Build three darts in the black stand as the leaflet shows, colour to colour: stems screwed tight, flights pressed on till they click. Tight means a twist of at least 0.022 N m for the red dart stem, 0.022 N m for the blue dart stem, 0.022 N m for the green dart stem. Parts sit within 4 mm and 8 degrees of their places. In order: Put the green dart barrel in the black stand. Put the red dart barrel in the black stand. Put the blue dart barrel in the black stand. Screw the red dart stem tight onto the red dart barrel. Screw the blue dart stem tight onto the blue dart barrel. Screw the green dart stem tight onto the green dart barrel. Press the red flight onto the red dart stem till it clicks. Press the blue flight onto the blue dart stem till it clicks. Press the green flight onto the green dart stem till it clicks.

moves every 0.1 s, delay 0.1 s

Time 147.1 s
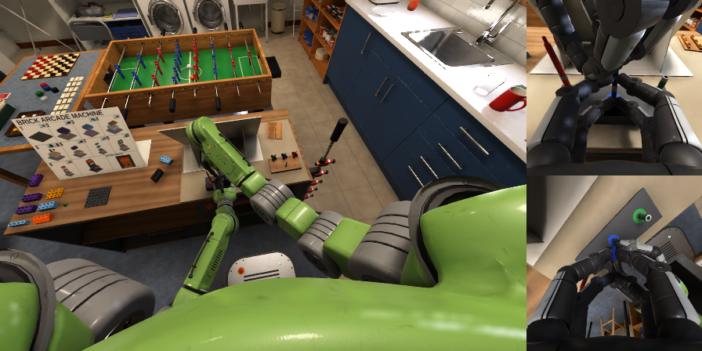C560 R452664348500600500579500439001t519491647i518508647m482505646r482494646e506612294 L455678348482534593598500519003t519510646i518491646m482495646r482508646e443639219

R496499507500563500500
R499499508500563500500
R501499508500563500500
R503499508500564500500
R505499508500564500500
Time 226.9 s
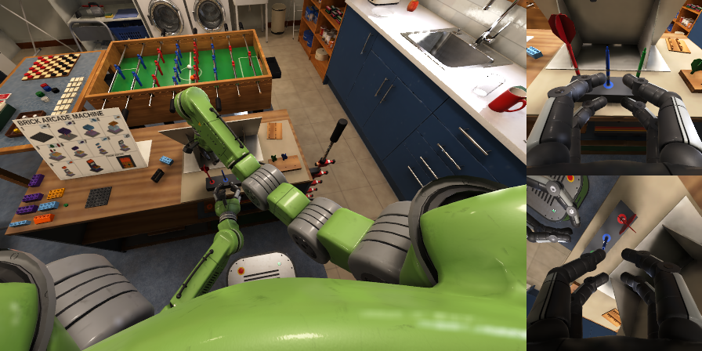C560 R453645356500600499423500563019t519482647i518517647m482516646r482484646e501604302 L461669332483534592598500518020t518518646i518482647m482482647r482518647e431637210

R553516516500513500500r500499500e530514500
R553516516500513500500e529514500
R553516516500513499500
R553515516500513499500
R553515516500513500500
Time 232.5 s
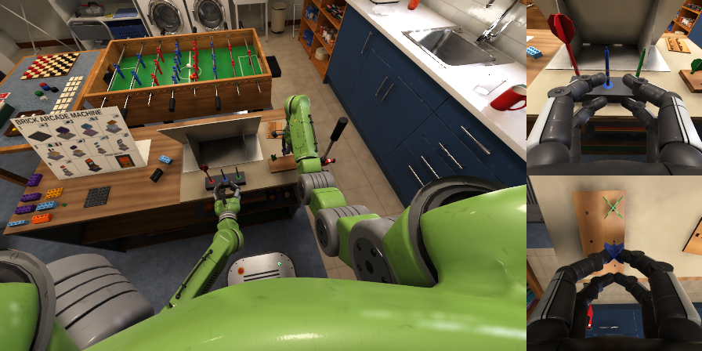C560 R531670384500600500481500598003t519491646i518510646m482505646r482494646e540620308 L461667332483534592598500518020t518518646i518482647m482482647r482518647e430637210

R494487494500498500500
R487478489500496500500
R480469485500494500500
R476462482499492500500
R473457480499490500500e489474493 Le501501500
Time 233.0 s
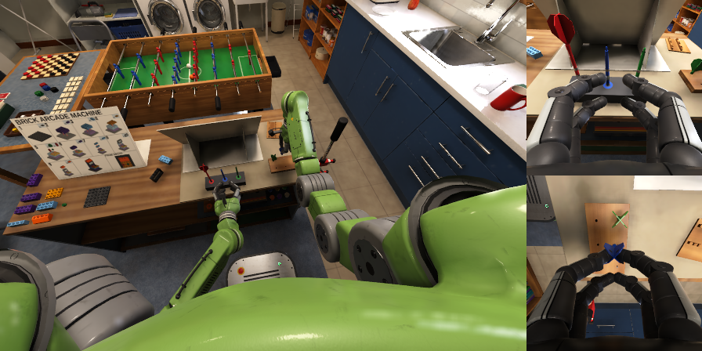C560 R526662380500600501476499597003t519491646i518510646m482505646r482494646e538619306 L461667332483534592598500518020t518518646i518482647m482482647r482518647e430637210

R471456479499490500500e489465490 Le502501500
R470458478499490500500e489460488 Le501501501
R466466479498489501500e488463489 Le500500500
R461476481498487501500e486468491 Le500500499
R455488483498486500500e482476493 Le500500499
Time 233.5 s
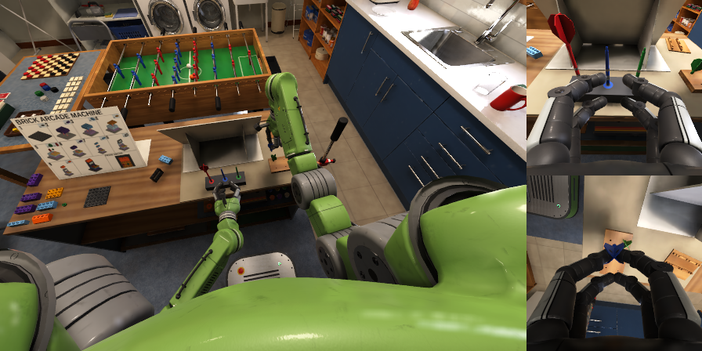C560 R511641371500600500459500591003t519491646i518510646m482505646r482494646e532604301 L461667332483534592598500518020t518518646i518482647m482482647r482518647e430637210

R450498484499485500500e480487496
R446504485499485500500e477495498
R445506485499484501500e476497500
R446507484499484501500
R447507485500484501500
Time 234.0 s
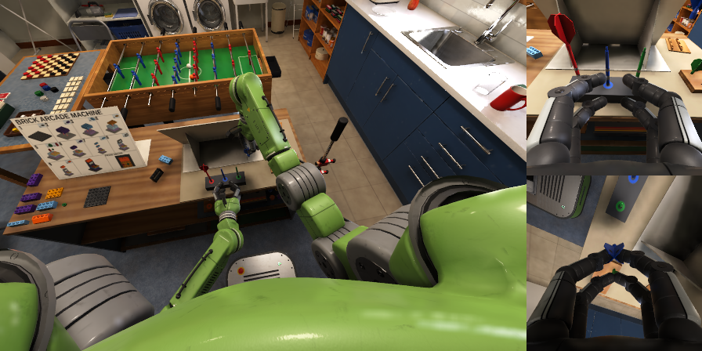C560 R485640363500600498437502577003t519491646i518510646m482505646r482494646e521597299 L461667332483534592598500518020t518518646i518482647m482482647r482518647e431637210

R449508485500485501500
R453509487500486501500
R463511489500489501500
R474511492500492501500
R487509496
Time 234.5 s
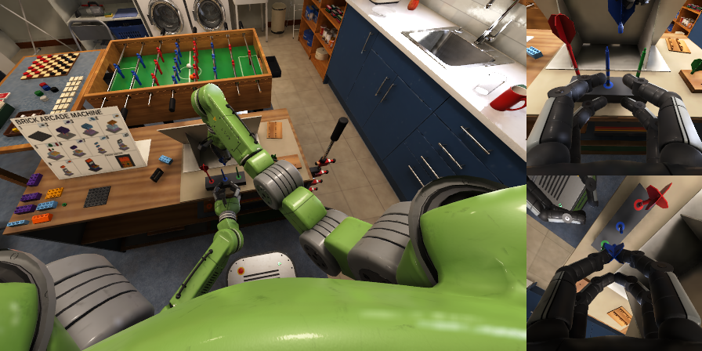C560 R461645356501600497419503559003t519491646i518510646m482505646r482494646e509597300 L461667332483534592598500518020t518518646i518482647m482482647r482518647e431637210

R496506499
R500503499
R501501499
R501500499500500501500
hold
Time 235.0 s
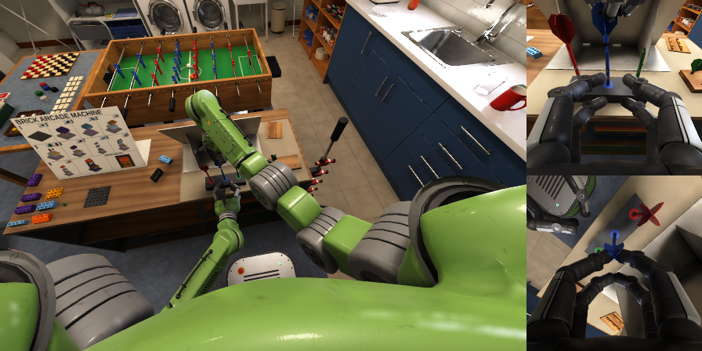C560 R456648355501600497417502556003t519491646i518510646m482505646r482494646e506598300 L461667332483534592598500518020t518518646i518482647m482482647r482518647e431637210

hold
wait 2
R502500499
R503500499
hold
hold
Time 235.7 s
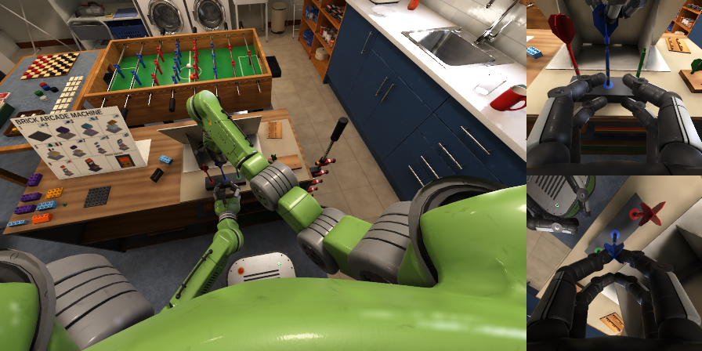C560 R457648355500600497417502556003t519491646i518510646m482505646r482494646e507599300 L461667332483534592598500518020t518518646i518482647m482482647r482518647e431637210

hold
R501500499501499500500
R501502499501499501500
R501503498
R502503499
R502503499
R501503499
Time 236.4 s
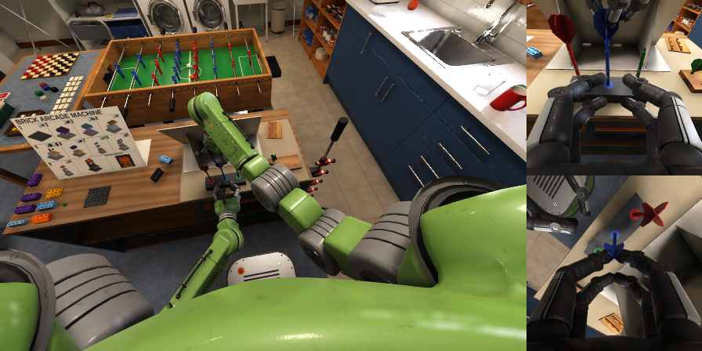C560 R457649355499600497417501556003t519491646i518510646m482505646r482494646e507600299 L461667332483534592598500518020t518518646i518482647m482482647r482518647e431637210

R501504499
R501505499
R501506499
R501506499
hold
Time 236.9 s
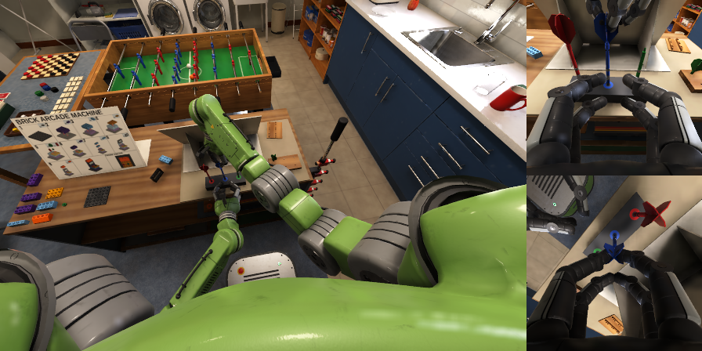C560 R457651355499600497417501556002t519491646i518509646m482505646r482494646e507601300 L461667332483534592598500518020t518518646i518482647m482482647r482518647e431637210

R502504499
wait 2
R502502499t500506498i500492498m500492497r500508497
R501501499t500502499i500497499m500497499r500503499
R501499499t500499500i500501500m500501500r500499500
R501495499t500499500m500501500r500499500
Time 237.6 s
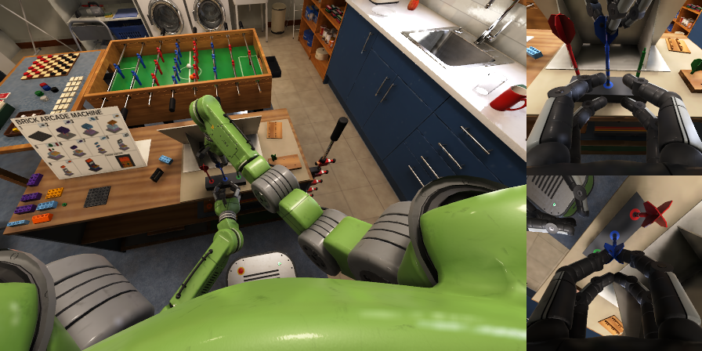C560 R457651355499600497417501556003t519491646i518510646m482506646r482493646e508601299 L461667332483534592598500518020t518518646i518482647m482482647r482518647e431637210

R502487499t500498500i500502500m500502500r500498500
R502478499t500498500i500502500m500502500r500498500
R507477500500502500500t500494500i500506500m500507500r500493500
R513481502500504500500t500493500i500507500m500509500r500492500
R525493506500508500500t500495500i500505500m500508500
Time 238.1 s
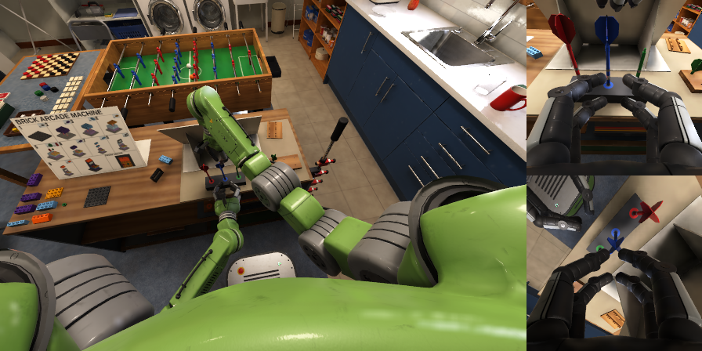C560 R459644355499600498418501557013t519486647i518514646m482510646r482488646e508598299 L461667332483534592598500518020t518518646i518482647m482482647r482518647e431637210

R535503509500511500500i500502500e519506499
R545513511500515499500r500498500e524512498
R549518512501516499500e526516497
R552521512501517499500m500501500e526518496
R552521513501517500500e525516496
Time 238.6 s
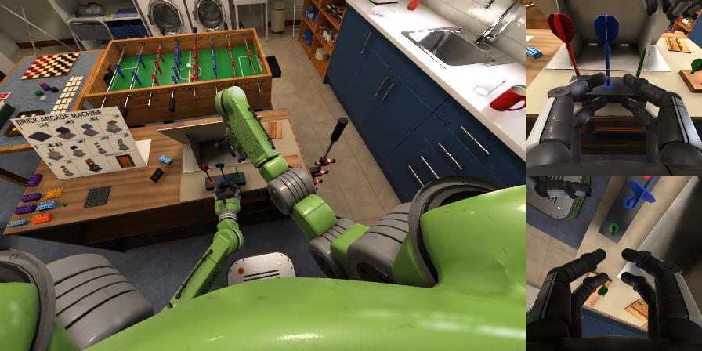C560 R478648361499600498433500574020t519482647i518518646m482517646r482483646e518602298 L461667332483535592598500518020t518518646i518482647m482482647r482518647e431637210

R552520513501517499500e524516498 Le500500500
R551521513500517499500e522515498
R549521516500517499500
R546521519501517499500
R539520524501516499500
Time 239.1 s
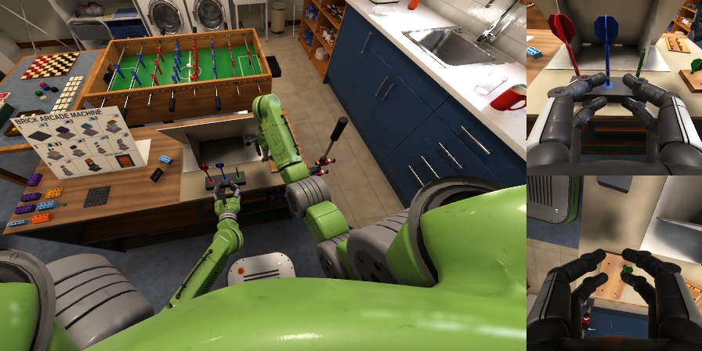C560 R504659369499600499459500591020t519482647i518518646m482517646r482483646e530610297 L461667332483534592598500518020t518518646i518482647m482482647r482518647e430637210

R532520528501515499500
R523519527501513499500
R515517522501509500500
R507512513501505500500
R503507505
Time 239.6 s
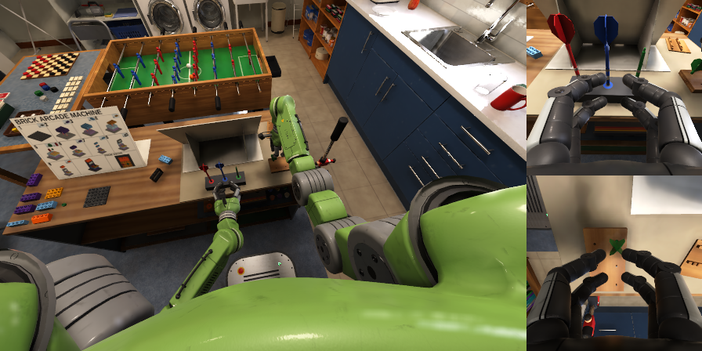C560 R518669381500600499480501598020t519482647i518518646m482517646r482483646e534612305 L461667332483535592598500518020t518518646i518482647m482482647r482518647e430637210

hold
R500501499
hold
hold
hold
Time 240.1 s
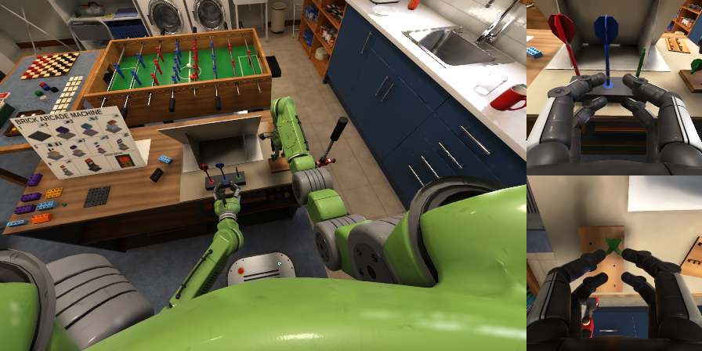C560 R518671382500600500481500598020t519482647i518518646m482517646r482483646e535613307 L461667332483534592598500518020t518518646i518482647m482482647r482518647e430637210

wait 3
R499499499
R499499499
hold
hold
R500504498
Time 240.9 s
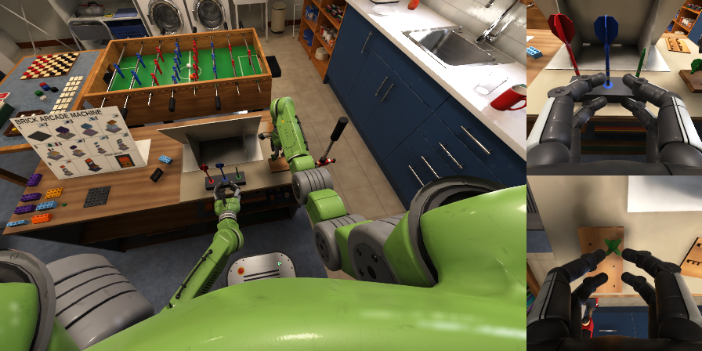C560 R517671382500600500480500598020t519482647i518518646m482517646r482483646e535613307 L461667332483534592598500518020t518518646i518482647m482482647r482518647e430637210

R500509498500501500500
R500513498
R500513499
R501511499
R501506499
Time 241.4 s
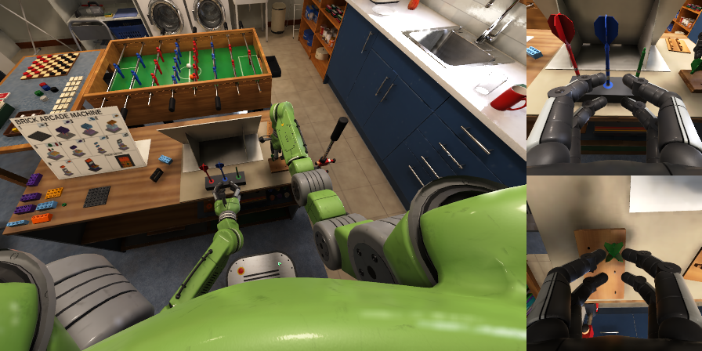C560 R517676382500600500481500598020t519482647i518518646m482517646r482483646e534614306 L461667332483534592598500518020t518518646i518482647m482482647r482518647e430637210

hold
R500500499
hold
Rt500505500i500496500m500496500r500504500
hold
Rt500505500i500496500m500496500
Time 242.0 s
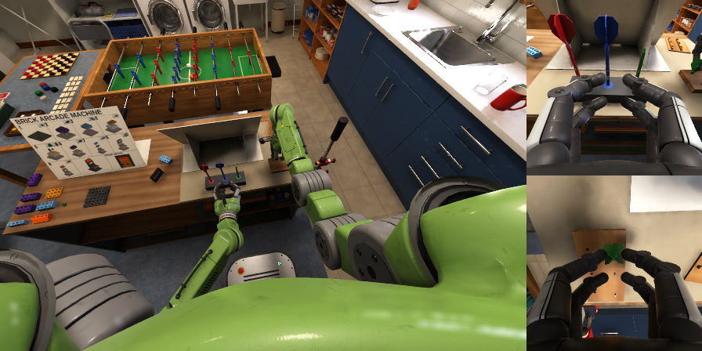C560 R517677382500600500481500598016t519485647i518516646m482516646r482484646e535615306 L461667332483534592598500518020t518518646i518482647m482482647r482518647e430637210

Rt500505500i500495500m500496500r500504500
Rt500505500m500496500r500504500
Rt500505500i500495500m500496500r500504500
Rt500501500i500499500m500495500r500504500
Rt500499499i500500499m500495500r500504500
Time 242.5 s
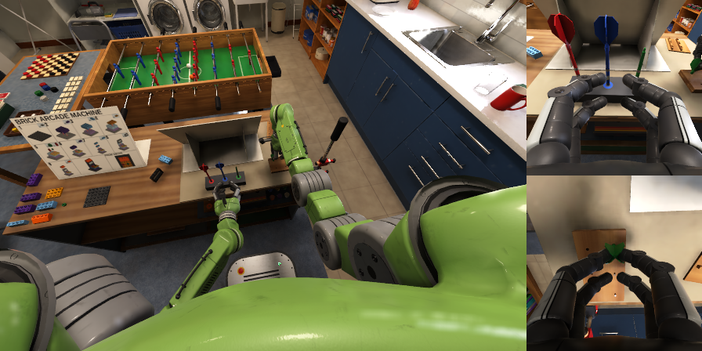C560 R517677382500600500481500598005t519491647i518512647m482510646r482490646e535615306 L461667332483534592598500518020t518518646i518482647m482482647r482518647e430637210

R500499499i500500499m500495500r500504500
R500497499m500496500r500504500
R500491499t500504499i500495499m500497498r500503498
R501485499t500508498i500490497m500492496r500508496
R501482499t500509496i500487495m500490494r500510494
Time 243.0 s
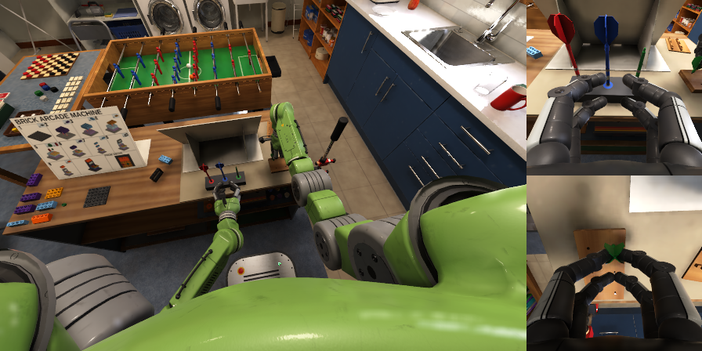C560 R517675382500600500481500598005t519490646i518512646m482506647r482493646e535615306 L461667332483534592598500518020t518518646i518482647m482482647r482518647e430637210

R500483499t500508497
R500488499t500508497m500490495
R500494499r500509496
R500498499
hold
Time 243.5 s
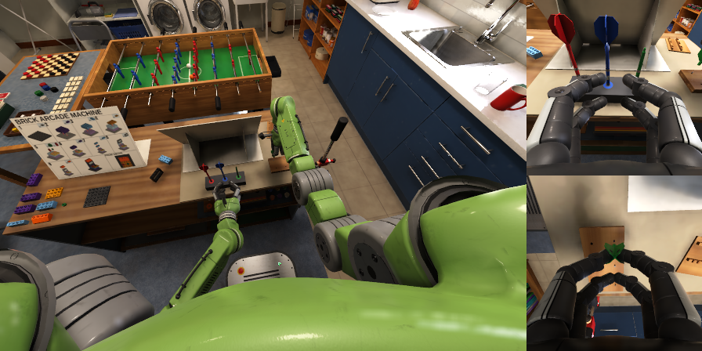C560 R517669381500600500481500598003t519492646i518511646m482505645r482494645e535613306 L461667332483534592598500518020t518518646i518482647m482482647r482518647e430637210

hold
R498497494500498500500
R495493489500495500500
R488488480500491500500
R482484474500486500500
R473480470500482501500
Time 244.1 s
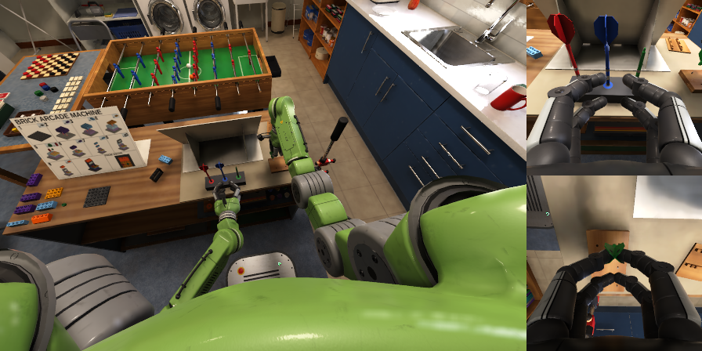C560 R515667377500600500475500597003t519492646i518511646m482505645r482494645e534613303 L461667332483535592598500518020t518518646i518482647m482482647r482518647e430637210

R466477472500480501500
R460477476499479501500e486486490 Le501499500
R456477481499479501500
R454476484499479501500
R454477485499479501500
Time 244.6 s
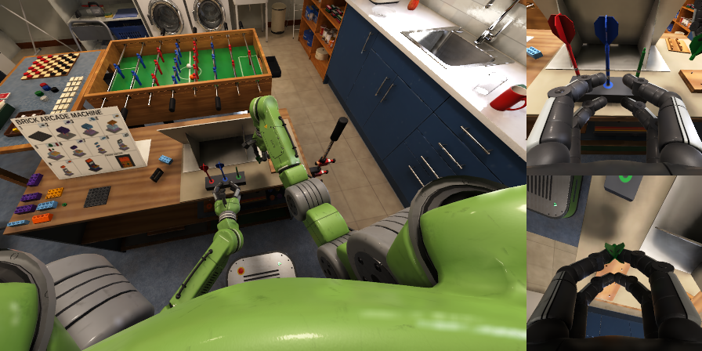C560 R497656365498600501443499582003t519492646i518511646m482505645r482494645e528610296 L461667332483534592598500518020t518518646i518482647m482482647r482518647e430637210

R456478486500480501500
R460483487500482501500
R469489489500486501500
R479496493500491501500
R490501496500495501500
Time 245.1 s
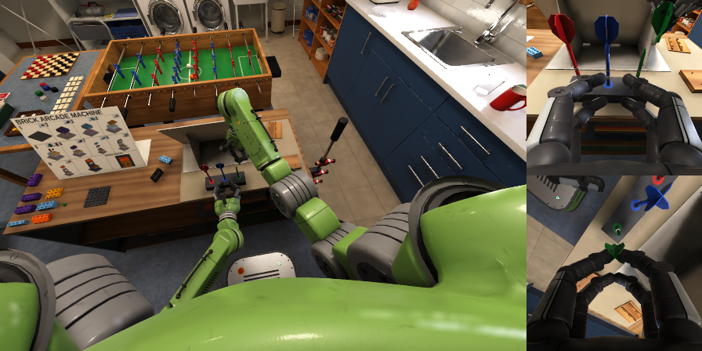C560 R476647359498600500420498560003t519492646i518511646m482505645r482494645e519603296 L461667332483534592598500518020t518518646i518482647m482482647r482518647e431637210

R497503498
R500503499
R501501499
R501500499
R501500499500500500500
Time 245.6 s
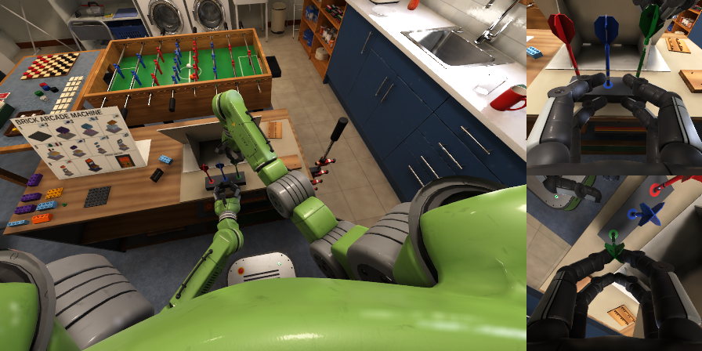C560 R473648358497600499417498556003t519492646i518511646m482505645r482494645e517603296 L461667332483534592598500518020t518518646i518482647m482482647r482518647e431637210

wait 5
R501499499
hold
hold
R501501499
R501502499499500499500
R501503499
R501503499
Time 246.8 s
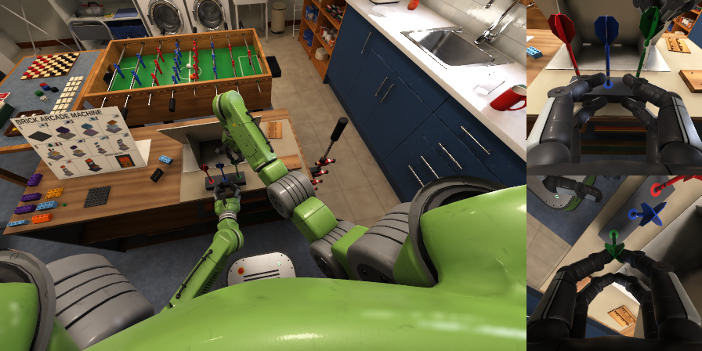C560 R473649358498600499417499556003t519492646i518511646m482505645r482494645e517603297 L461667332483534592598500518020t518518646i518482647m482482647r482518647e431637210

R501503499
R501503499
R501504499
R501505499
R501506499
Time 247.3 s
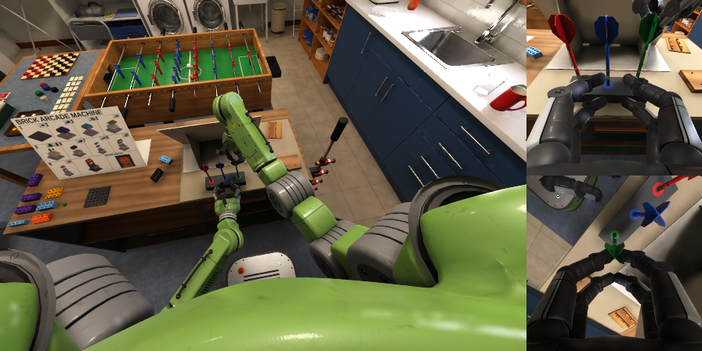C560 R473650358498600498417499556002t519492646i518510646m482505645r482494645e517604297 L461667332483534592598500518020t518518646i518482647m482482647r482518647e431637210

R501506499
R501505499
hold
R501503499
hold
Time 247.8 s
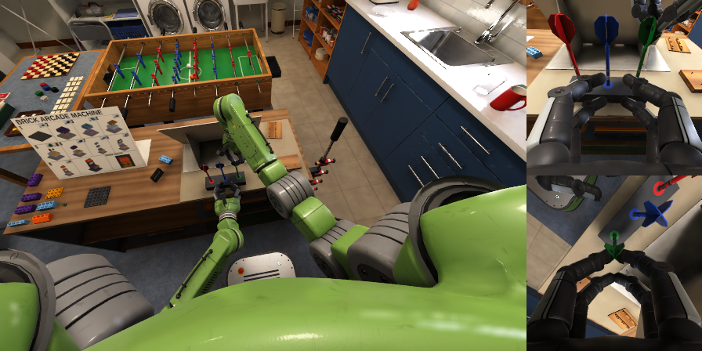C560 R473652358498600498417499556002t519492646i518510646m482505645r482494645e517605297 L461667332483534592598500518020t518518646i518482647m482482647r482518647e431637210

Rt500506497i500492497m500493497r500507497 Lt500503500i500497500m500497500r500503500
R501502499t500502499i500497499m500498499r500502499 L499497494t500509500i500491500m500491500r500509500
R501501499t500499500i500501500m500501500r500499500 L497494488t500514500i500486500m500486500r500514500
R501498498t500498500i500501500m500501500r500499500 L495491481t500517500i500483500m500483500r500518500
R500494498t500498500i500502500m500502500r500498500 L494489478i500487500m500487500
R500485498t500497500i500502500m500502500r500498500 L494490479m500492500
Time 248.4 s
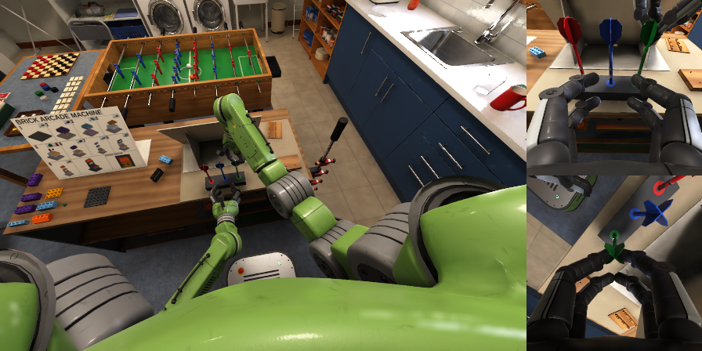C560 R473651358498600498417499556005t519490646i518512646m482507646r482492646e517605297 L460665328483535592598500518046t518531646i518470647m482470647r482530647e427635207

R501475498t500494500i500506500m500507500r500494500 L496492484
R502469493t500489500i500512500m500513500r500488500 L498496491
R503467487t500485500i500516501m500518501r500483501
R505468478t500483500i500519501m500520501r500480501e506479485 Le501500499
R506471473t500483500i500518500m500519501r500480501e509479480 Le501500499
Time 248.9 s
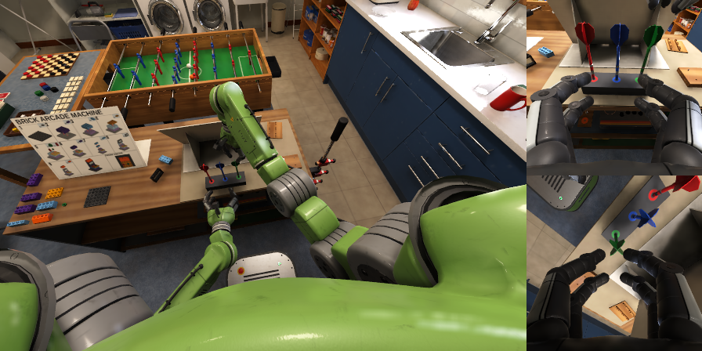C560 R474640355498600499417499556027t519479646i518522646m482518646r482482646e518599295 L458662322483535592598500518060t518538646i518462647m482463647r482538647e422632203

R505479475i500511500
R503487483i500505500m500508500
R502494491
R501497496 L501500500
hold
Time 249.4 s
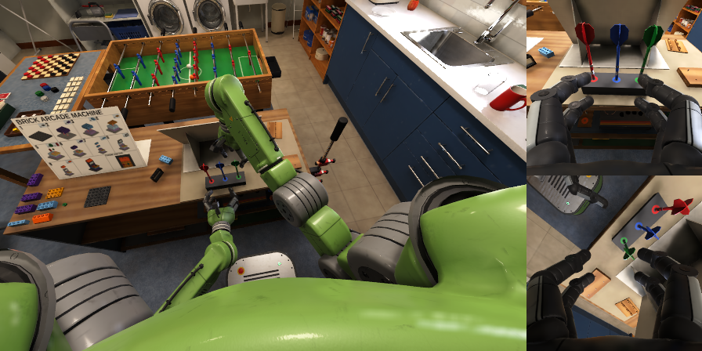C560 R475630346498600499417499556060t519462646i518538647m482537647r482462647e521592289 L458662322483534592598500518060t518538646i518462647m482462647r482538647e422632204

hold
hold
hold
hold
hold
L502500499
